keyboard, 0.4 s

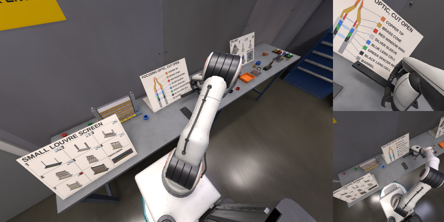R 239 697 760, 0 100 1, -51 -1 86, 8, tips 24 45 154, 25 85 156, 9 64 89, -15 60 80, -31 60 72. Base. Head -34 52. Camera 778, 0 79 62, 100 0 0

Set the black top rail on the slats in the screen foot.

> a64 r35 s24 q1 x8
